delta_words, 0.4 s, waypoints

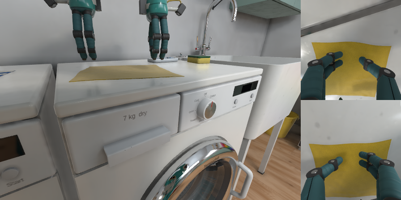R 16 14 437, 0 100 0, 23 0 -97, 39, tips 0 -29 145, 12 27 146, -12 27 146. L -165 12 395, 0 100 0, -23 0 97, 39, tips 0 28 145, 12 -27 147, -12 -27 147. Camera 64, 0 35 93, 100 0 0

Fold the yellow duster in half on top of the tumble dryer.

R right 2 down 32 away 4 tipaway 0 open 1t500500500i500500500m500500500 L left 8 down 34 away 3 close 1t500500501i500500500m500500500
